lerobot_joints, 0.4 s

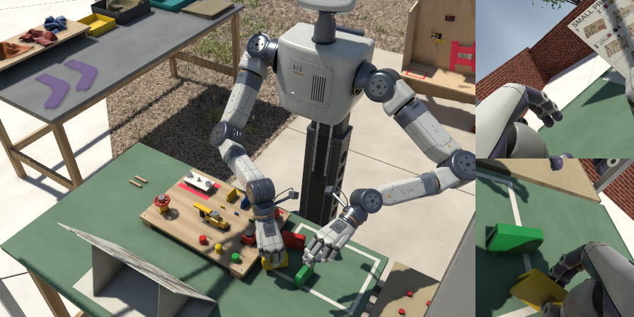R joints 47 0 -60 72 35 -62 8, 572 137 899, 0 0 -100, 66 75 0, 16, tips 15 32 124, 24 63 125, 7 63 125, -10 40 59, -21 40 54. L joints 21 61 -36 114 18 -33 47, 590 275 1007, 48 -12 -87, -84 21 -50, 41, tips 15 -19 124, 24 -75 126, 7 -74 125, -10 -40 66, -22 -39 60. Torso joints 788. Base. Camera 1294 532 2013, -61 -44 -65, -57 82 -3
{"right_j1.pos": 47.2, "right_j2.pos": 0.1, "right_j3.pos": -59.9, "right_j4.pos": 72.1, "right_j5.pos": 34.8, "right_j6.pos": -61.6, "right_j7.pos": 8.5, "right_grip.pos": 16, "right_thumb_x.pos": 15.3, "right_thumb_y.pos": 32.2, "right_thumb_z.pos": 124.1, "right_index_x.pos": 23.6, "right_index_y.pos": 63.3, "right_index_z.pos": 125.1, "right_middle_x.pos": 6.6, "right_middle_y.pos": 62.7, "right_middle_z.pos": 125.2, "right_ring_x.pos": -9.5, "right_ring_y.pos": 40.0, "right_ring_z.pos": 59.2, "right_little_x.pos": -21.1, "right_little_y.pos": 39.8, "right_little_z.pos": 53.7, "left_j1.pos": 20.8, "left_j2.pos": 60.8, "left_j3.pos": -35.6, "left_j4.pos": 113.8, "left_j5.pos": 17.7, "left_j6.pos": -33.4, "left_j7.pos": 47.5, "left_grip.pos": 42, "left_thumb_x.pos": 15.3, "left_thumb_y.pos": -18.8, "left_thumb_z.pos": 124.5, "left_index_x.pos": 23.6, "left_index_y.pos": -74.6, "left_index_z.pos": 125.5, "left_middle_x.pos": 6.5, "left_middle_y.pos": -74.5, "left_middle_z.pos": 125.4, "left_ring_x.pos": -10.0, "left_ring_y.pos": -40.3, "left_ring_z.pos": 65.9, "left_little_x.pos": -21.6, "left_little_y.pos": -38.7, "left_little_z.pos": 59.9, "t1.pos": 788.2, "forward.pos": 0.0, "left.pos": 0.0, "turn_left.pos": 0.0}

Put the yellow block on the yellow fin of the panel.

{"right_j1.pos": 48.8, "right_j2.pos": 0.1, "right_j3.pos": -59.0, "right_j4.pos": 74.5, "right_j5.pos": 35.4, "right_j6.pos": -64.9, "right_j7.pos": 9.4, "right_grip.pos": 1, "right_thumb_x.pos": 16.0, "right_thumb_y.pos": 43.7, "right_thumb_z.pos": 120.9, "right_index_x.pos": 22.9, "right_index_y.pos": 58.1, "right_index_z.pos": 123.6, "right_middle_x.pos": 6.3, "right_middle_y.pos": 57.8, "right_middle_z.pos": 123.1, "right_ring_x.pos": -10.5, "right_ring_y.pos": 41.7, "right_ring_z.pos": 56.4, "right_little_x.pos": -21.0, "right_little_y.pos": 40.6, "right_little_z.pos": 52.1, "left_j1.pos": 20.8, "left_j2.pos": 60.8, "left_j3.pos": -35.6, "left_j4.pos": 113.8, "left_j5.pos": 17.7, "left_j6.pos": -33.4, "left_j7.pos": 47.5, "left_grip.pos": 42, "left_thumb_x.pos": 15.3, "left_thumb_y.pos": -18.5, "left_thumb_z.pos": 124.5, "left_index_x.pos": 23.5, "left_index_y.pos": -74.6, "left_index_z.pos": 125.5, "left_middle_x.pos": 6.5, "left_middle_y.pos": -74.5, "left_middle_z.pos": 125.4, "left_ring_x.pos": -10.1, "left_ring_y.pos": -40.4, "left_ring_z.pos": 65.6, "left_little_x.pos": -21.4, "left_little_y.pos": -38.7, "left_little_z.pos": 59.9, "t1.pos": 788.2, "forward.pos": 0.0, "left.pos": 0.0, "turn_left.pos": 0.0}
